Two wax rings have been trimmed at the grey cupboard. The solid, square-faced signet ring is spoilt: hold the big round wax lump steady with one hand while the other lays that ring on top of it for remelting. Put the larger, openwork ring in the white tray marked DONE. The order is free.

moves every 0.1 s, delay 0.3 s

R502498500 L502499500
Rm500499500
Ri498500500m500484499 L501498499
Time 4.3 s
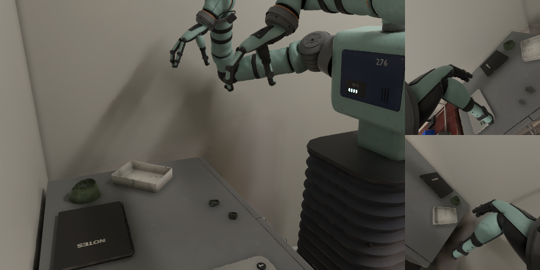C520 R491530490500600500408500462081t513490603i518589604m503589605e525544544 L524530413500600500592500538081t513510603i518411604m503410605e582495356

R501499499i496500500m500463488 L501498499
Ri496500500m501452468
Ri497500500m502463463
Rm502482471
Rm501495487
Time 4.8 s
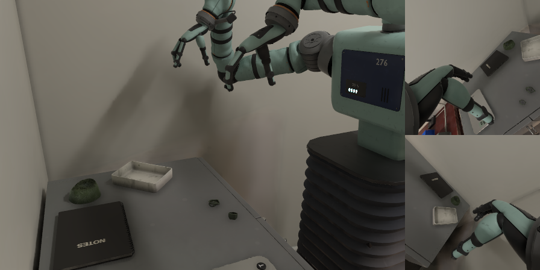C520 R491530490500600500408500462069t513490603i515589604m504554594e525544544 L524530413500600500592500538081t513510603i518411604m503410605e582495356

Rm500498494
Rm500500496
R502501497t500506501i499495501
R503507492500499500500t500511501i499489501
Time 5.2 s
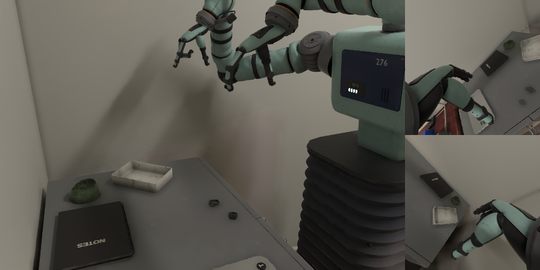C520 R491530490500600500408500462060t513490603i513589604m505536566e525544544 L524530413500600500592500538081t513510603i518411604m503410605e582495356

R504517484499497500500t500512501i500488501
R506528475498495499500t500513500i500487500
R507535469498495499500t500512500i500488500
R507537466497494499500t500512500i500488500
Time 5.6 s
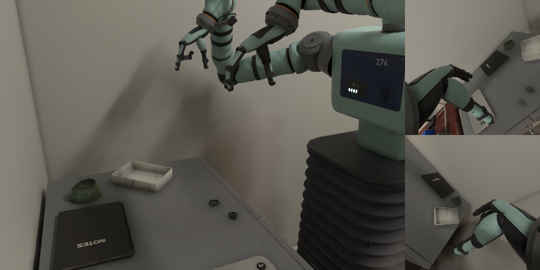C520 R492535487500600499408500460046t513499605i513579605m505537563e525548541 L524530413500600500592500538081t513510603i518411604m503410605e582495356

R508538465497494498500t500513500i500488500
R508539465498494498500t500511500i500488500
R508539466498494499500t500509500i500488500
R508539466497494499500t500509500i500495500e534541454
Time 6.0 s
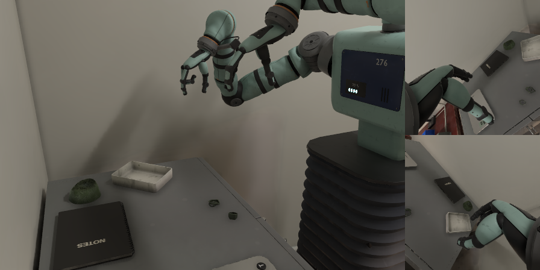C520 R494552472503600496412501452025t513513605i513565605m505537563e530566527 L524530413500600500592500538081t513510603i518411604m503410605e582495356

R507539466497494499500t500503500i500495500e538536453
R508539466497494499500t500504500e539528460
R508539466497494499500t500503499i501495499e538522465
R507540466498494500500t501517495i503483494m500500498e537517467
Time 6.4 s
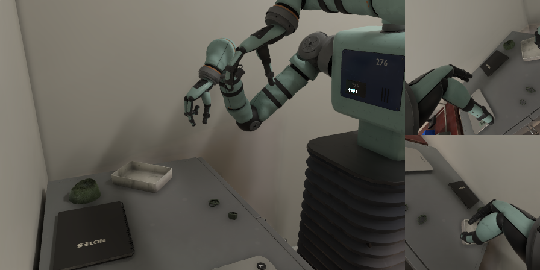C520 R497570457507599492417501444011t513523605i513555605m505537563e543582509 L524530413500600500592500538081t513510603i518411604m503410605e582495356

R507538468498495500500t500502499i500498499m500500499e532512474
R506535471497495499500t501510497i501491497m500500498e521508489
R505531477497495499500t499494502i498509503m500500501e513505498
R504528484498496500500e508504502
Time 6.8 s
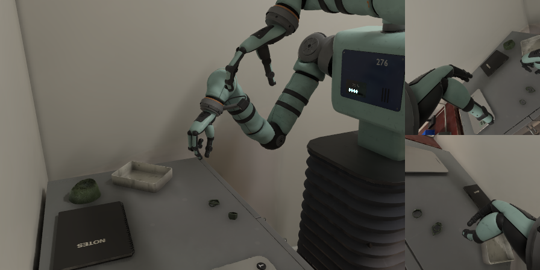C520 R500588442509599489423501437000t513532602i515544602m505537561e559590496 L524530412500600500592500538081t513510603i518411604m503410605e582495356

R503523489e506504503
R502518493499498500500e503503503
R501510497e501501504
R501503500e500500502
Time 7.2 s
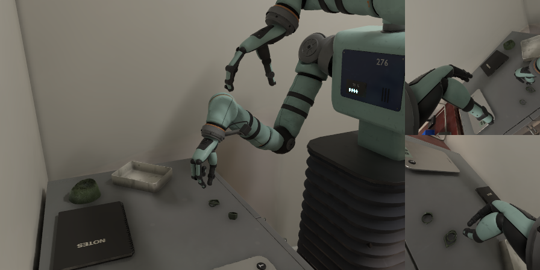C520 R502601433511599488426500432004t512527604i513551605m505537562e564592496 L524530412500600500592500538081t513510603i518411604m503410605e582496356

R500499501499500500500
hold
hold
R502499500
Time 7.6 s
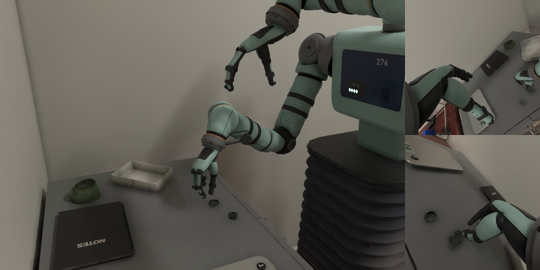C520 R502604432512598487427499431005t512526604i513552605m505537562e564593497 L524530412500600500592500538081t513510603i518411604m503410605e582495356

R504500501
R506501501
R506502501
R504501501
hold
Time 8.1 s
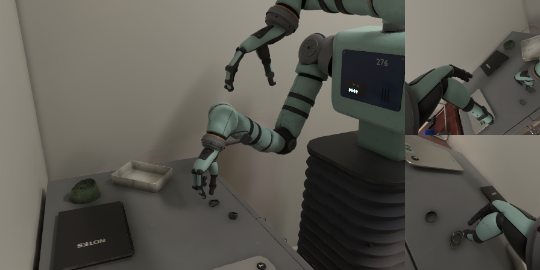C520 R503605432512598486427499431005t512526604i513552605m505537562e565593497 L524530412500600500592500538081t513510603i518411604m503410605e582495356

hold
hold
hold
R502498501
R502497501
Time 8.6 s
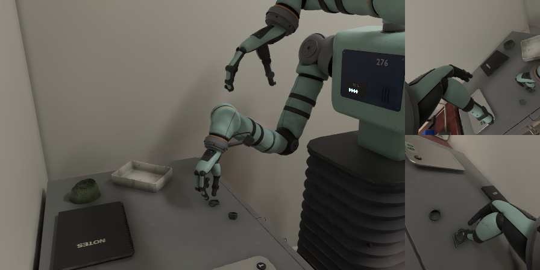C520 R504605432512598486427499431005t512526604i513552605m505537562e566594497 L524530412500600500592500538081t513510603i518411604m503410605e582495356

hold
hold
hold
R500500500
R500502500
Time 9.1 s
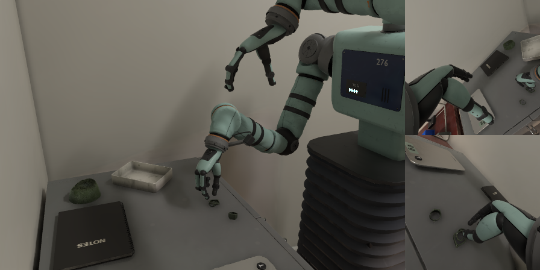C520 R504605432512598486427499431005t512526604i513552605m505537562e566594497 L524530412500600500592500538081t513510603i518411604m503410605e582495356

R501504500
R501504500
R501504501e499500503
R501504501e497500506
R501504501e499500503
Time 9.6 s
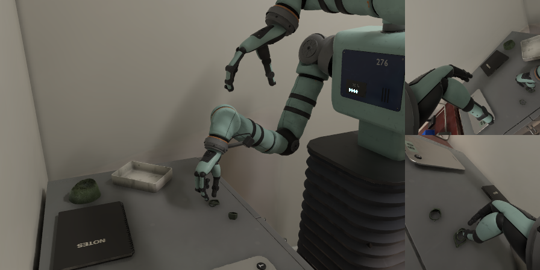C520 R504607432512598486427499431005t512526604i513552605m505537562e567594497 L524530412500600500592500538081t513510603i518411604m503410605e582495356

R501504501
R501504500
R501504500
R501504500
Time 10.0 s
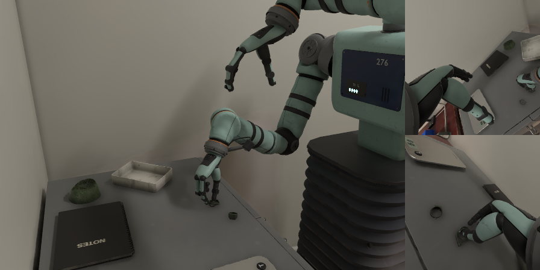C520 R504609432512598487427499431005t512526604i513552605m505537562e567594498 L524530412500600500592500538081t513510603i518411604m503410605e582495356

R500504500
R501498501
hold
R500499500
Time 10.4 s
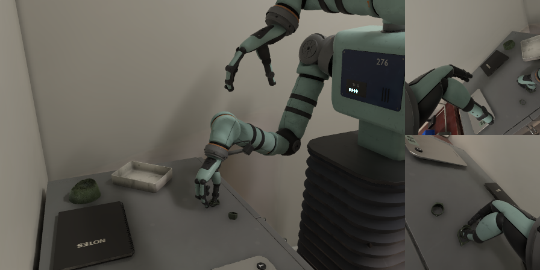C520 R504611432512598486427499431006t512526604i513552605m505537562e568594498 L524530412500600500592500538081t513510603i518411604m503410605e582495356

hold
hold
hold
hold
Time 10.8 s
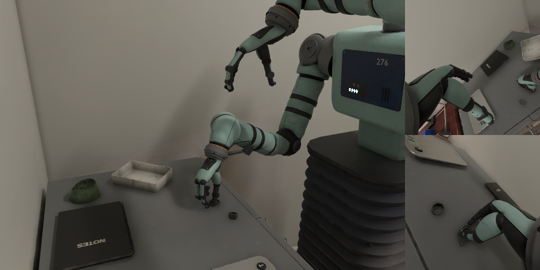C520 R504611432512598487427499431006t513526604i513552605m505537562e568595498 L524530412500600500592500538081t513510603i518411604m503410605e582496356

R500497500
hold
R501497501
hold
hold
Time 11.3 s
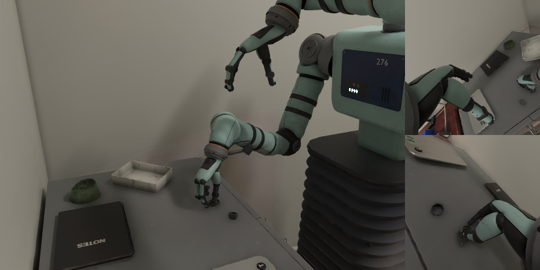C520 R504611432512598487427499431006t512526604i513552605m505537562e568594498 L524530412500600500592500538081t513510603i518411604m503410605e582495356

hold
Rt500505500i500495500
hold
hold
Rt500504500i501495500
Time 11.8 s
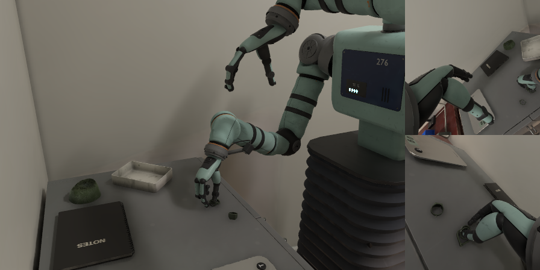C520 R504611432512598486427499431005t512527604i513552605m505537562e568595498 L524530412500600500592500538081t513510603i518411604m503410605e582495356

Rt500504500i501495500
Rt500502499i500497499
Rt501506498i501493497m500500498
Rt502511495i502488494m500500497
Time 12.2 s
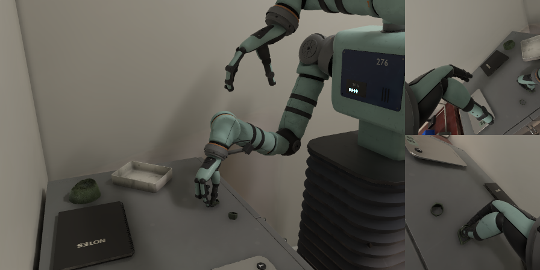C520 R504611432512598486427499431000t512531605i514547606m505537562e568595498 L524530412500600500592500538081t513510603i518411604m503410605e582495356

Ri502490496
Rt501506498i501495498m500500497
R501494500t500504499i500497499m500500497
R501487500500501500500
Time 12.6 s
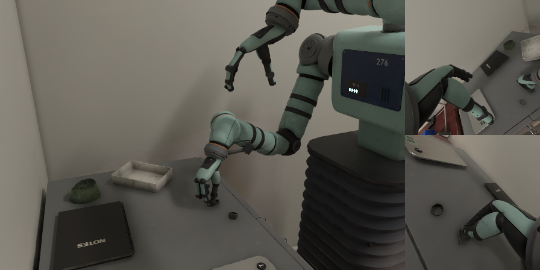C520 R504611432512598486427499431000t513532604i514545605m505537560e568595498 L524530412500600500592500538081t513510603i518411604m503410605e582495356

R500479501500503500500t501504499i501495498m500500497
R499471502500504500500
R493470506500505500500t501506498i501494498m500500498e481493502
R483474513500506500500m500500498e479492503
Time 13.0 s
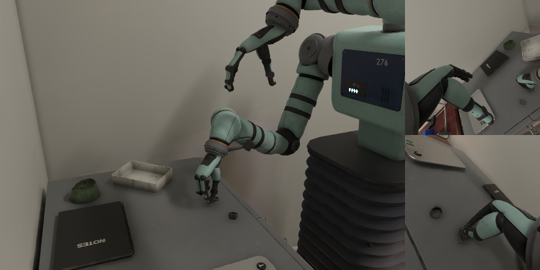C520 R504606432511598486426499433000t512532604i514546605m505537557e567594497 L524530412500600500592500538081t513510603i518411604m503410605e582495356

R472483521500508500500e485492496
R463492528500510500500m500501498
R458497531501511500500t501508497i501492497
R456499532501511501500t501509497i501491497
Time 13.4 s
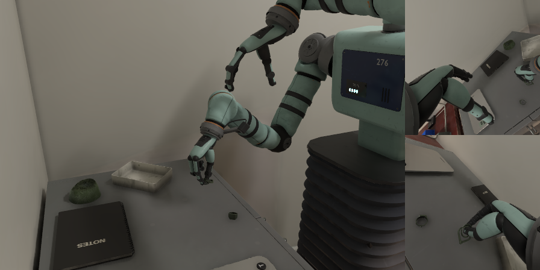C520 R496595438510598485420499440000t513532604i514545605m505537555e559591497 L524530412500600500592500538081t513510603i518411604m503410605e582495356

R456500533500511501500t502510497i502490496e480489506
R456499533500511501500t502511496i502489495e481487501
R456499533500511501500e482485494
R457500532501511501500t502512496e480484496
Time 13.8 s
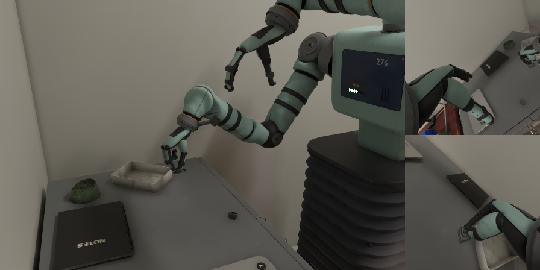C520 R477595451508598484411500454000t513533604i514545605m505538553e551587499 L524530412500600500592500538081t513510603i518411604m503410605e582495356

R461502529501511501500i502490496m500500499e481484496
R467506524500510501500e486485491
R478510516501508501500
R492514507501505502500
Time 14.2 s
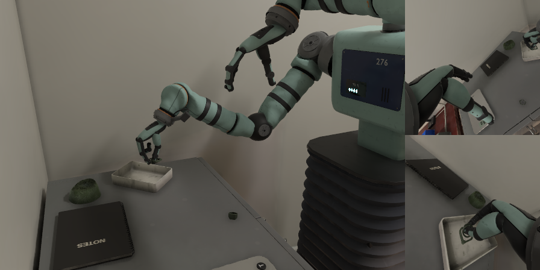C520 R457596465506598483405500469000t513533604i514544604m505538553e543580497 L524530412500600500592500538081t513510603i518411604m503410605e582495356

R499511502501503502500
R501505500
hold
hold
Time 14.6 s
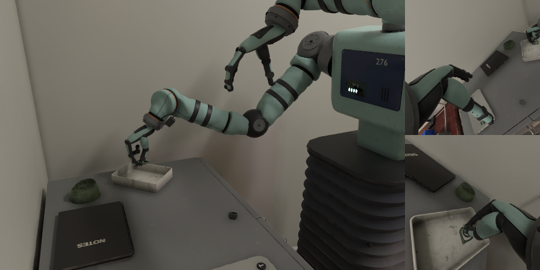C520 R451601469503598483403499478000t513533604i515544604m505538552e542578495 L524530413500600500592500538081t513510603i518411604m503410605e582495356

hold
R502503499
R502508498
R503511497
R503513496
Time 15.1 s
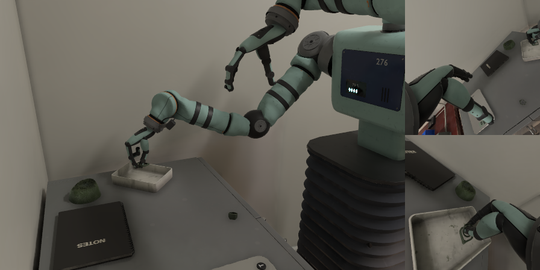C520 R451602469503598483403499478000t513533604i515544604m505538552e542578495 L524530412500600500592500538081t513510603i518411604m503410605e582495356

R503512496
R502509497
R502504499
hold
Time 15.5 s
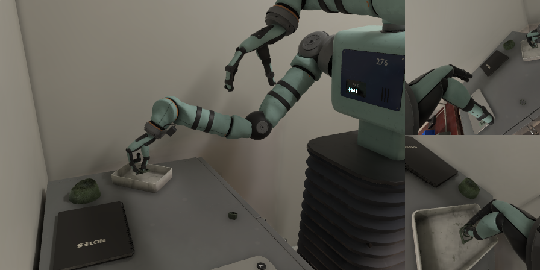C520 R452608467503598483403499478000t513533604i515544604m505538552e544579493 L524530412500600500592500538081t513510603i518411604m503410605e582495356

R501499500
hold
hold
Li499500500m500506500
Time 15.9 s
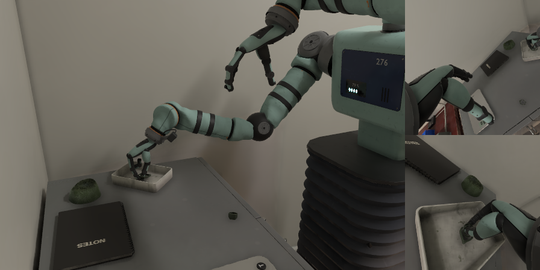C520 R452610467503598483402499478000t513533604i515544604m505538552e545579493 L524530412500600500592500538081t513510603i518411604m503410605e582495356

Li498500500m500528495
Li496500500m501547477
Rt503511495 Li496500500m502545463
Lm502526466
hold
Lm500502492
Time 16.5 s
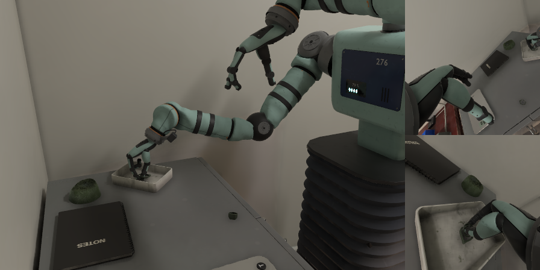C520 R452610467503598483403499478000t513533604i515544604m505538552e545579493 L524530412500600500592500538069t513510603i515411604m503447594e582495356

Lm500501495
Rt502508497i501493497 L501500500t500498501i500503501
Rt500503499i500498499 L501505500501498501500t500492501i500508501
Rt500499500i500501500 L501513501502496502500t500489501i500512501m500500499
